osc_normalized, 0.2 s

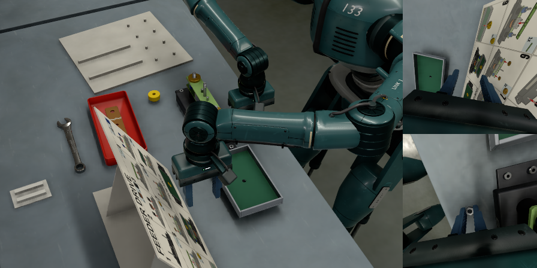R 304 -51 14, -1 0 -100, 100 -8 -1, 16. L 578 222 158, 0 -1 -100, 100 -8 0, 50. Base. Camera 933 973 1128, -31 -65 -69, -90 44 -2

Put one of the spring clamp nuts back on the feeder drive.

[0.000, 0.000, 0.062, 0.000, 0.000, 0.000, 1.00, 0.000, 0.000, 0.000, 0.000, 0.000, 0.000, 0.10, 0.000, 0.000, 0.000]
